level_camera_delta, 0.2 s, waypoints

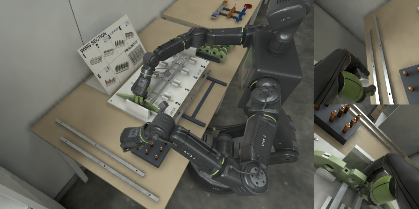R -73 830 680, -5 100 -1, -48 -3 -87, 13, tips 15 33 124, 23 61 125, 6 61 125, -10 43 56, -22 42 50. L -84 698 355, -1 100 -1, 97 1 -26, 12, tips 15 -28 125, 15 -65 125, 7 -44 74, -10 -40 66, -21 -39 60. Base. Camera 884, 0 78 62, 100 0 0

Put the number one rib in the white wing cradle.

R500499500500500500507t500497500i500503500m500503500r500497504l500498503 L499500500501501501499t500500500i500500500m500500500r500500500l500500500 B501500500
